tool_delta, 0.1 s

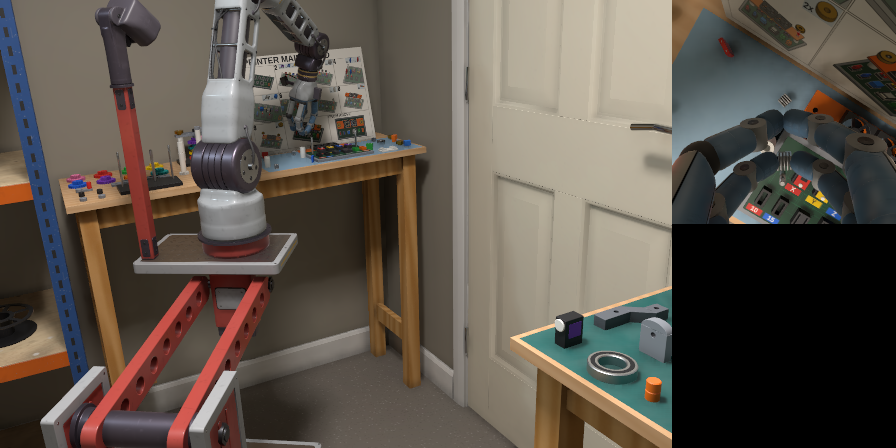R -130 335 1931, -22 96 14, 53 0 85, 0, tips 18 -6 146, 18 7 146, -18 12 147, -18 -12 147. Base. Camera 1272, -2 32 95, 100 6 0

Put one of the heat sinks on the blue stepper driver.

R478525494495500518500t500502500i500496499m500493498r500507498 B500500500
